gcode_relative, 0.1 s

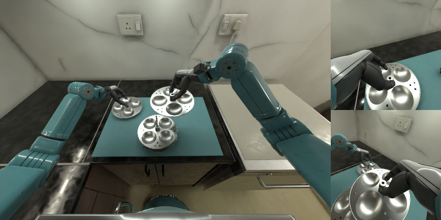R 488 -30 222, -18 46 -87, 93 37 0, 7, tips 15 30 124, 16 60 125, 7 45 63. L 618 237 73, 7 -50 -87, -99 -14 0, 25, tips 15 -19 124, 16 -74 125, 7 -43 74. Base. Head 0 48. Camera 148 0 509, 67 0 -74, 0 -100 0

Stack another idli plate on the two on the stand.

T1 G91 G1 X-14.1 Y13.2 Z-0.1 A0.0 B0.0 C0.0 S0.0
T2 G91 G1 X0.0 Y0.0 Z0.0 A0.0 B0.0 C0.0 S25.0
